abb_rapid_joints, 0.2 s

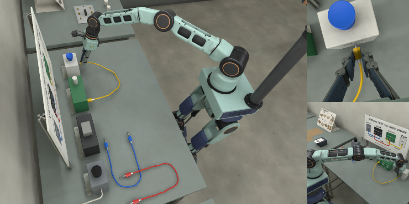R joints 43 75 25 41 -13 52 -38, 691 -375 67, 33 4 -94, 11 -99 0, 16. Torso joints 416. Camera 641 589 1061, -24 -52 -82, -96 24 13
MoveAbsJ [42.5,75.1,24.9,40.7,-12.9,51.9,-38.4], vmax, fine, tool0;
g_MoveTo 16.5;
Set_torso [416.0];

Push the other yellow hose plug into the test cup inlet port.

MoveAbsJ [41.6,76.4,24.8,38.0,-12.9,52.7,-38.1], vmax, fine, tool0;
g_MoveTo 0.0;
